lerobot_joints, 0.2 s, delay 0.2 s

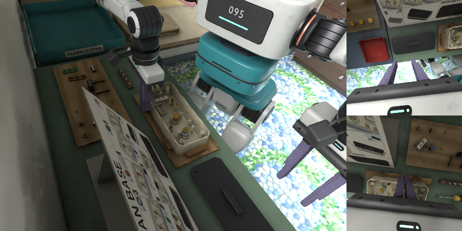R joints 92 24 -85 99 -87 96 -85, 438 -66 89, 0 0 -100, -34 -94 0, 5. L joints 115 64 -95 98 103 -105 16, 438 360 189, 0 0 -100, -33 -94 0, 50. Torso joints 285. Base. Camera 765 288 583, -54 -40 -74, -67 74 9
{"right_j1.pos": 92.5, "right_j2.pos": 23.9, "right_j3.pos": -84.8, "right_j4.pos": 98.7, "right_j5.pos": -87.1, "right_j6.pos": 95.8, "right_j7.pos": -85.2, "right_grip.pos": 4, "left_j1.pos": 114.6, "left_j2.pos": 63.8, "left_j3.pos": -95.2, "left_j4.pos": 97.9, "left_j5.pos": 103.2, "left_j6.pos": -105.2, "left_j7.pos": 16.1, "left_grip.pos": 39, "t1.pos": 285.4, "forward.pos": 0.0, "left.pos": 0.0, "turn_left.pos": 0.0}

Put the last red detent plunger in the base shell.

{"right_j1.pos": 92.9, "right_j2.pos": 14.5, "right_j3.pos": -84.8, "right_j4.pos": 103.9, "right_j5.pos": -85.7, "right_j6.pos": 95.0, "right_j7.pos": -70.6, "right_grip.pos": 0, "left_j1.pos": 114.7, "left_j2.pos": 63.8, "left_j3.pos": -95.2, "left_j4.pos": 97.9, "left_j5.pos": 103.2, "left_j6.pos": -105.3, "left_j7.pos": 16.1, "left_grip.pos": 39, "t1.pos": 285.0, "forward.pos": 0.0, "left.pos": 0.0, "turn_left.pos": 0.0}
